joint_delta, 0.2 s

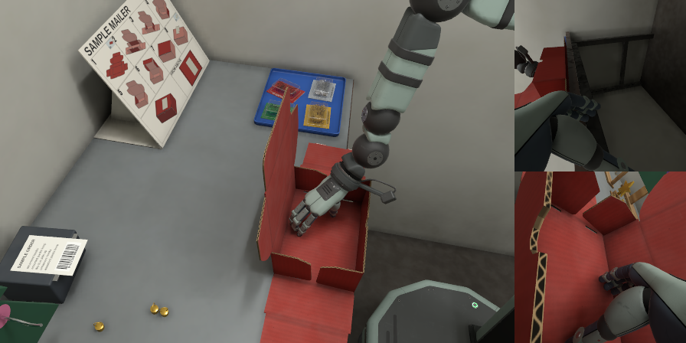R joints 105 -9 16 98 -3 29 -37, 480 -9 773, 9 -6 -99, 73 68 2, 80, tips 12 -8 104, 18 86 105, 3 84 105, -11 86 102. L joints 66 60 19 89 -61 -8 -161, 364 318 709, 72 -2 -70, -10 99 -13, 81, tips 13 10 103, 18 -89 104, 3 -89 105, -11 -90 102. Torso joints 746. Base. Camera 507 538 1504, 13 -67 -73, -98 -21 2

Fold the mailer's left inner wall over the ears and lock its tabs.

R487497497481505481501497t500506502i500499500m500507501r500500500 L500487511475507498524499t500500501i500500500m500501500r500500500 B500500500
